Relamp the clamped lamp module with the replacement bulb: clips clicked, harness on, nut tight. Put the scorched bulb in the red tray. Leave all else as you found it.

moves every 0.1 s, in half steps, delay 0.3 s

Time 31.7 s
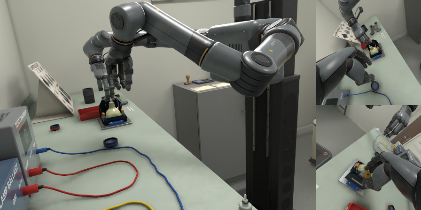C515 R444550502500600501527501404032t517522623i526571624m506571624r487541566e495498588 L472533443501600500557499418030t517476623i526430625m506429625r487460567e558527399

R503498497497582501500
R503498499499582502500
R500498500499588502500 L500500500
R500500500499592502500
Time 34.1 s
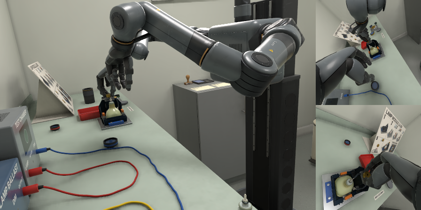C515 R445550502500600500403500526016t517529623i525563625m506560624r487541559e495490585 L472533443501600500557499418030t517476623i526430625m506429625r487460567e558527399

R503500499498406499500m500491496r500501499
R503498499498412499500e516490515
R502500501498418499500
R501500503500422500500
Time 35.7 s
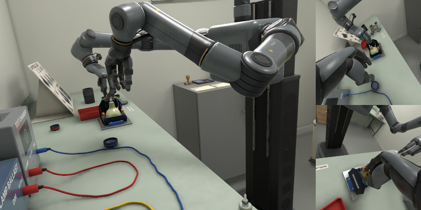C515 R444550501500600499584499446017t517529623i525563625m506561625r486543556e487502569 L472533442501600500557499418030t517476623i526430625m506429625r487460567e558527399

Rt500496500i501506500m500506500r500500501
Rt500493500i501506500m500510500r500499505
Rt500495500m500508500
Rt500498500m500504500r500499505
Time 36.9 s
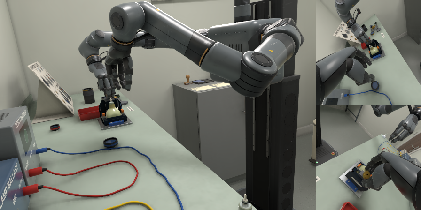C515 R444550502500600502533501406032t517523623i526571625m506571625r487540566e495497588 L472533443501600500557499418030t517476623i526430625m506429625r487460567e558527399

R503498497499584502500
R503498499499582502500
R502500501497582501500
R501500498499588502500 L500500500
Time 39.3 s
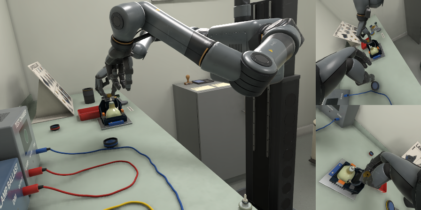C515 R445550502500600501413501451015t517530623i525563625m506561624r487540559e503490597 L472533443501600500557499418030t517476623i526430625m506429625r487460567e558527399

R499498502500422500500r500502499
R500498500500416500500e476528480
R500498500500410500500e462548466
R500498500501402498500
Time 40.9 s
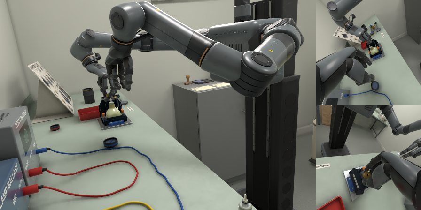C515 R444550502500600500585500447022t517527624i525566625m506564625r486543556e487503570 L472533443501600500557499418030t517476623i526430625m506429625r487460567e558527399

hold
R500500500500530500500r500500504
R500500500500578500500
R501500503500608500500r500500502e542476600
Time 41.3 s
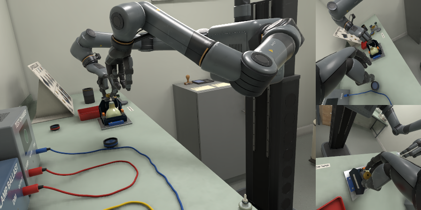C515 R444550502500600500585500447033t517522623i526571625m506571625r487540563e487503570 L472533443501600500557499418030t517476623i526430625m506429625r487460567e558527399

R503500503500618500500
R502498501498612499500
R501500498497600501500
R500500500497592501500
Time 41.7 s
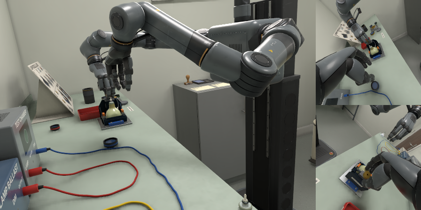C515 R444550502500600502529502404033t517522624i526571625m506571625r487540567e494498587 L472533443501600500557499418030t517476623i526430625m506429625r487460567e558527399

R503500499497588501500 L501500498
R503498499497586501500
R503500499497586501500e510490508 L500500500
R503502499499590502500
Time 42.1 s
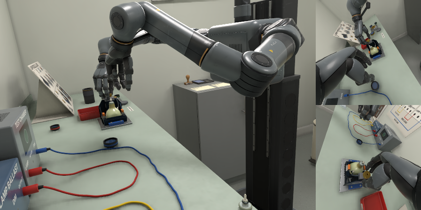C515 R445550502500600501459501409033t517522624i526571625m506571625r487540567e502493598 L472533443501600500557499418030t517476623i526430625m506429625r487460567e558527399

R501500498499592502500e481522484
R498500499500602500500
R497500501500612500500t500501500i500497500m500498500
R498500499502618501500t500507500i499492500m500493500e447512417
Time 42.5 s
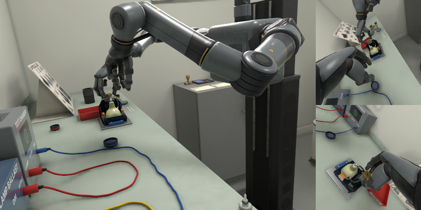C515 R445550502500600500411500454033t517522624i526571625m506571625r487540567e502494597 L472533443501600500557499418030t517476623i526430625m506429625r487460567e558527399

R501500498502620501500t500512500i499493500m500489500
R501498498504620501500i499493500m500494500e455502396
R501500498504618500500t500498500i499494500m500494500e468470391
R500498500504584501500t502505498i500494498m500498498r500500499e485460423
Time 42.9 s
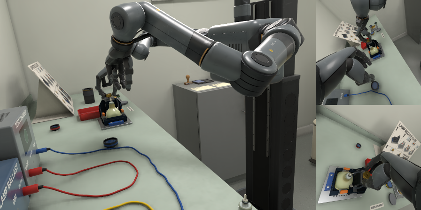C515 R445550502501600499404501526025t517525624i525567625m506567625r487540567e494497587 L472533443501600500557499418030t517476623i526430625m506429625r487460567e558527399

R502498501504536501500t503515495i499491497m500494497r500500497
Rt503525492i499489496m500491495 L501498503
Rt503519494i499490497m500493497r500500497
R501498503500498500500m500493497r500500497
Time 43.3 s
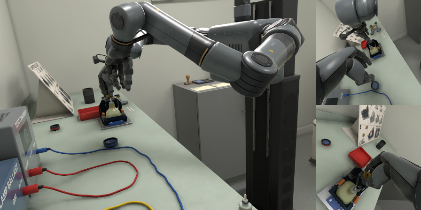C515 R445550501500600500443500582018t516528624i525563625m506562625r487540566e487493568 L472533442501600500557499418030t517476623i526430625m506429625r487460567e558527399

R501498503500464500500t503520493i499488496m500492496r500500497e511476526
R501498503500418500500t503522493m500491496r500500497e524468563
R501498503498390499500r500500497
R499498502498382499500t502521493
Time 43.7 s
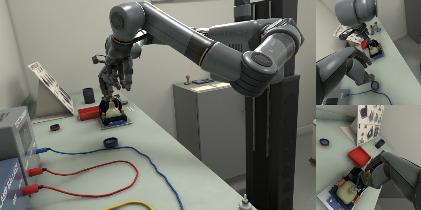C515 R445550501500600500435500576016t517530623i525563625m506562624r487540562e488491569 L472533442501600500557499418030t517476623i526430625m506429625r487460567e558527399

R499498502500382500500i499487495r500501497
R500498500500382500500
R500498500499388502500
R502498501497400501500r500501499
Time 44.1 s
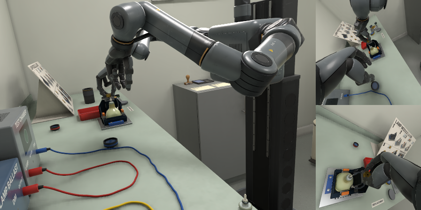C515 R445550501501600500401501514016t517530623i525563625m506561624r487540559e494490583 L472533443501600500557499418030t517476623i526430625m506429625r487460567e558527399

R500498500498406499500 L501500498
R500498500498414499500e509490506
R500498500498420499500
R500498500500422500500
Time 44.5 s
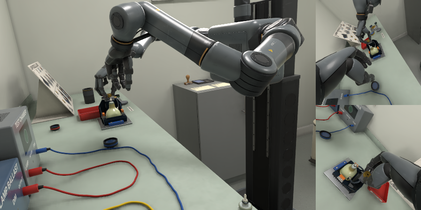C515 R445550502500600501427501432016t517530623i525564625m506562624r487542557e504490598 L472533443501600500557499418030t517476623i526430625m506429625r487460567e558527399

R501498498500416500500e474530479
R500498500500410500500e464552471
R500498500498402499500 L499500502
R501498498501392498500
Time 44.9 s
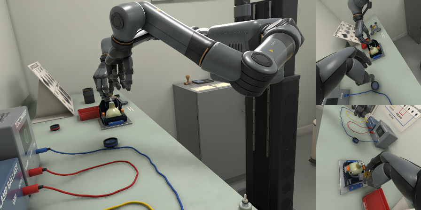C515 R445550502500600501480501402016t517530623i525563625m506562624r487542557e501491595 L472533442501600500557499418030t517476623i526430625m506429625r487460567e558527399

R503498499500384500500
R503498499500382500500e454522394
R503498499503408499500t500511497i500493498m500496498
R503498499503456499500t501500500i500500501m500499500e487498452
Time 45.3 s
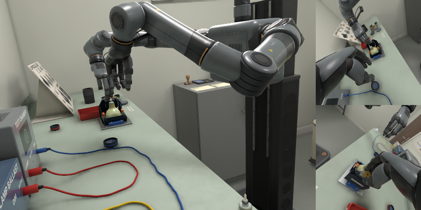C515 R444550502499600499556500417016t517530623i525563625m506562624r487542557e491501581 L472533443501600500557499418030t517476623i526430625m506429625r487460567e558527399

Rt500499500i500501500m500501500
Rt500499500i500502500m500502500
Rt500500499i500503500m500503500
Rt500499500i500503500m500503500
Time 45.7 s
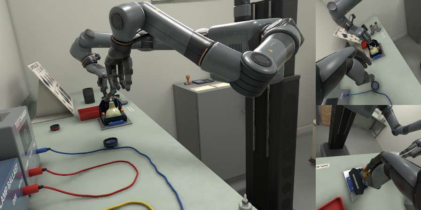C515 R444550502500600499585499447019t517527624i525564625m506562624r487542557e487502569 L472533443501600500557499418030t517476623i526430625m506429625r487460567e558527399

Rt500495500i501506500m500507501r500499504
Rt500495500r500498506
Rr500498506
Rt500499500i500501500m500502500r500499506
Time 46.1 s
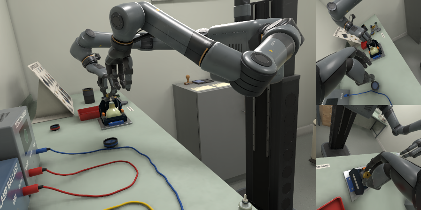C515 R444550501500600500585500447025t517525623i525568625m506566624r487542557e487502569 L472533443501600500557499418030t517476623i526430625m506429625r487460567e558527399

R500500500500526500500
R500500500502574501500t500501500r500500503
R501500503502606501500e539474597
R502498505499616502500
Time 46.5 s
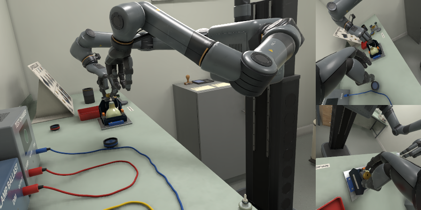C515 R444550501500600500581500441033t517522623i526571625m506571625r487540565e487502571 L472533442501600500557499418030t517476623i526430625m506429625r487460567e558527399

R501498503497612501500
R503498499496600500500
R501500498497590501500
R500500500500584500500
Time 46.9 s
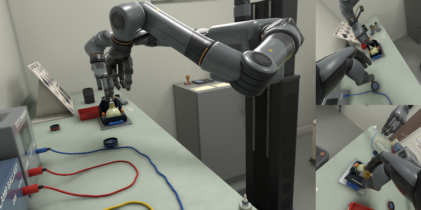C515 R444550502500600502521502402032t517522623i526571625m506571625r487540566e494497587 L472533443501600500557499418030t517476623i526430625m506429625r487460567e558527399

R501498498497582501500 L501500498
R503498499497582501500e513490511
R503500499499586502500 L502500501
R501500498501590503500e485514488
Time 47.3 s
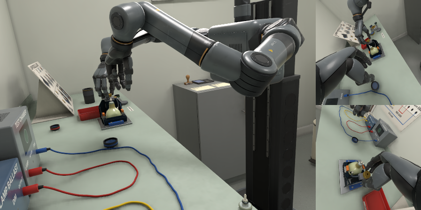C515 R445550502501600501449501414032t517522623i526571625m506571625r487540566e503492598 L472533443501600500557499418030t517476623i526430625m506429625r487460567e558527399

R501502498500600500500
R501500498500610500500
R499500497501616503500t500504500i499494500m500495500
R500500500502618501500t500510500i499489500m500489500
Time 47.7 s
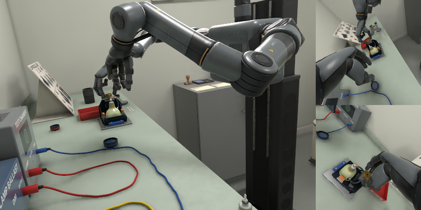C515 R445550502501600500406501467032t517522623i526571625m506571625r487540566e501494596 L472533443501600500557499418030t517476623i526430625m506429625r487460567e558527399

R500498500502618501500t500502500i500498500m500499500e452508397
R501500498503618499500t501510498i500495498m500496498r500501499e464486395
R503500499504596500500t502517495i500493497m500495497r500500497e480464410
R502498501504550500500t502523493i499489497m500490496e494468450
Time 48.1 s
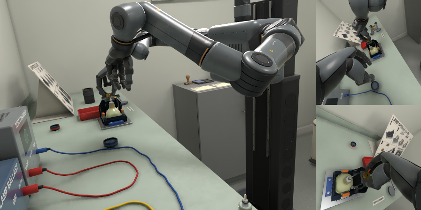C515 R445550501500600498414501551020t516527624i525564625m506564625r487540566e490497578 L472533443501600500557499418030t517476623i526430625m506429625r487460567e558527399

R499496502502492501500i499490497r500500497e507470498
R499498504500432500500t503521493i499489497m500491497r500500497e520474549
R500498504500396500500t504518494m500492497r500500497
R499498502500382500500t504521493m500492497r500500497 L499498502
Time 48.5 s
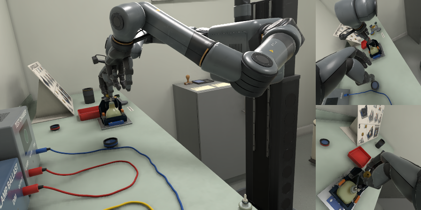C515 R445550501500600500439500579016t516530623i525564624m506563623r487540563e488490568 L472533442501600500557499418030t517476623i526430625m506429625r487460567e559527399

R499498502500382500500i499489496r500500497
R499498502500382500500
R499498502500386500500r500501498
R499498502499396502500
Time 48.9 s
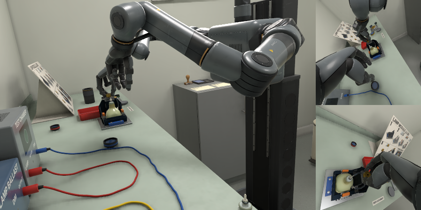C515 R445550501501600500400501509016t517530623i525564624m506562623r487540560e496489587 L472533443501600500557499418030t517476623i526430625m506429625r487460567e558527399

R500498500497404501500
R500498500498410499500r500501499 L501500498
R500498500500418500500e500492496
R498498499500420500500
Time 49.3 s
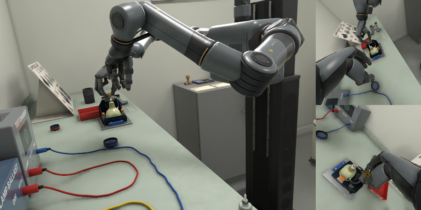C515 R445550502500600501424501435016t517531623i525564624m506562623r487541558e504489598 L472533443501600500557499418030t517476623i526430625m506429625r487460567e558527399

R498498499500418500500e478520480
R501498498498414499500e465548473
R500498500498406499500 L499502502
R500498500498394499500
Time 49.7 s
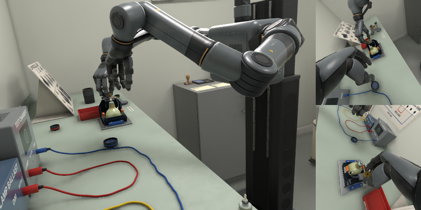C515 R445550502500600501475501403016t517531623i525564624m506562623r487542557e502490596 L472533442501600500557499418030t517476623i526430625m506429625r487460567e558527399

R503498499501386498500
R503498499501382498500 L500498500
R503498499501396498500t501513496i499492498m500495498e462518399
R503498499500440500500t500503500i500498500m500499500
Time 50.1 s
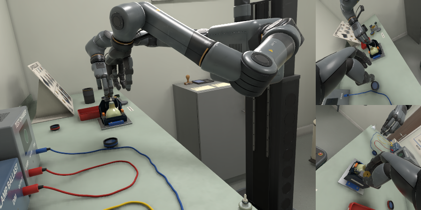C515 R444550502499600500550500413016t517531623i525564624m506562623r487542557e492500583 L472533443501600500557499418030t517476623i526430625m506429625r487460567e559527399

R504498500502480501500t500499500i500501500m500501500
Rt500499500i500502500m500502500
Rt500499500i500503500m500502500
Rt501499499i500503500m500503500
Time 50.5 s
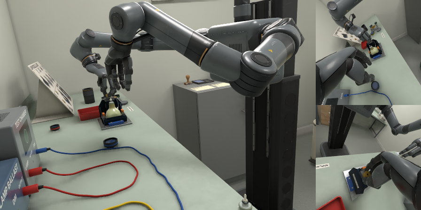C515 R444550502500600499585500447019t517528624i525565624m506563624r487542557e487502570 L472533443501600500557499418030t517476623i526430625m506429625r487460567e558526399

Rt500496499i500504500m500506500r500499502
Rt500495500r500499505
Rr500498506
Ri500501500m500502501r500499506
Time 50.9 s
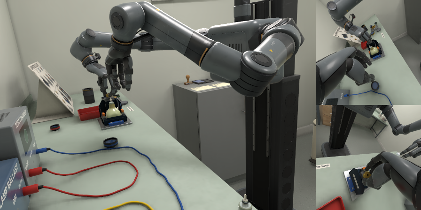C515 R444550502500600500585500447024t517526623i525568624m506567624r487542557e487502570 L472533443501600500557499418030t517476623i526430625m506429625r487460567e558526399

R500500500500514500500i500501500r500500505
R500500500500558500500
R499500502500598500500r500500502e535478591
R500500504500616500500
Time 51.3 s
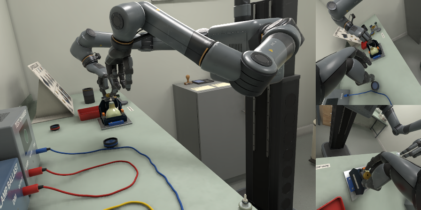C515 R444550502500600500582500443032t517522623i526570624m506571624r487540565e487502571 L472533443501600500557499418030t517476623i526430625m506429625r487460567e558526399

R503498503497616501500
R503500499497606501500
R501500498497596501500
R501500498497590501500 L501502496
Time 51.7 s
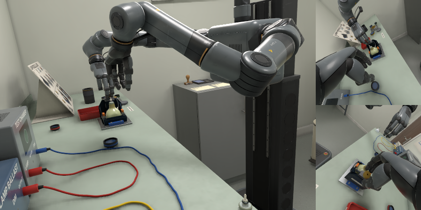C515 R444550502500600501517501401032t517522623i526571624m506571625r487540566e496497590 L472533443501600500557499418030t517476623i526430625m506429625r487460567e558527399

R503498499497586501500 L501500498
R503498499497584501500
R503500499500588500500 L499500502
R500502500500592500500
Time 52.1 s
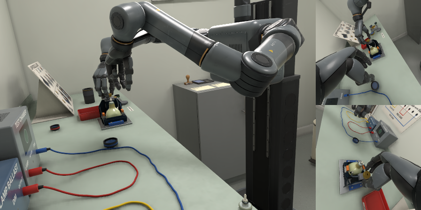C515 R445550502500600501450501413032t517522623i526571624m506571625r487540566e503493599 L472533442501600500557499418030t517476623i526430625m506429625r487460567e558527399

R499502497501596503500
R499500497501606503500
R498500499502614501500t500505500i500496500m500495500
R500500500502618501500t500510500i499491500m500490500
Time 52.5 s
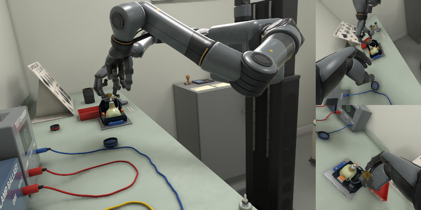C515 R445550502501600500406501465032t517522623i526571624m506571625r487540566e501495596 L472533443501600500557499418030t517476623i526430625m506429625r487460567e558527399

R501500498502618501500t500502500i500499500m500499500e452510399
R501500498503618499500t501509498i500496499m500496498r500500499e464480395
R502498501504600500500t502516495i500494498m500494497r500500497e479456406
R502496501504556501500t503524492i499488497m500488496
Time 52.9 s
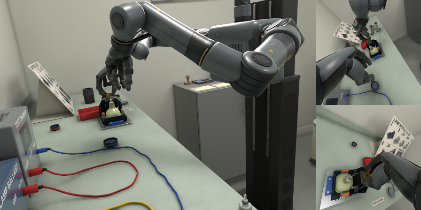C515 R445550501501600499413501549021t516527624i525565625m506564625r487540566e490498579 L472533443501600500557499418030t517476623i526430625m506429625r487460567e558527399

Rr500500497
Rr500500497
Rm500492497r500500497
R499498502500482500500r500500497e506482511
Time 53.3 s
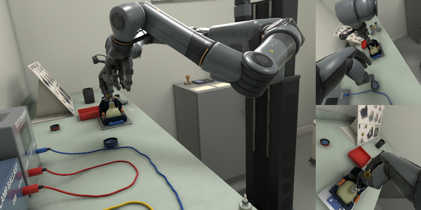C515 R445550501500600500444500583016t516530623i525564624m506562624r487540563e487493567 L472533442501600500557499418030t517476623i526430625m506429625r487460567e558527399

R499498502500436500500r500500497e519468544
R499498502500398500500
R499498502500384500500r500501498
R499498502500382500500
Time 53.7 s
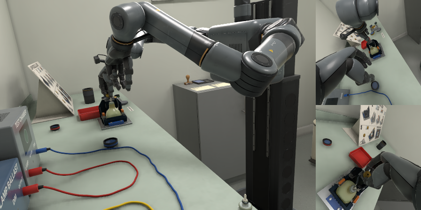C515 R445550501500600500428500569016t516530623i525564624m506562624r487540560e489489571 L472533442501600500557499418030t517476623i526430625m506429625r487460567e558527399

R499498502500380500500
R500498500500384500500r500501499 L501500498
R500498500500396500500
R500498500497404501500
